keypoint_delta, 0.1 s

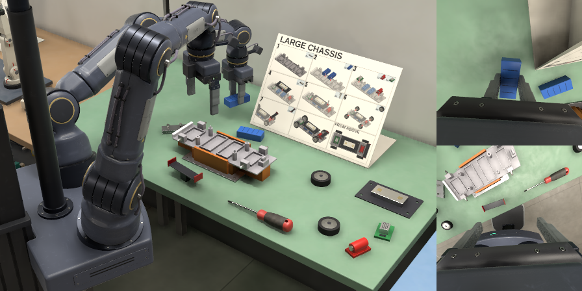R -49 811 1470, 0 100 0, 50 0 -86, 110. L 49 1032 1883, -1 100 -1, 56 0 -83, 33. Base. Camera 1101, -1 54 84, 100 1 0

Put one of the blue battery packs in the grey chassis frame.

R500500500500500500500500500 L499500498482500528519500473 B500500500
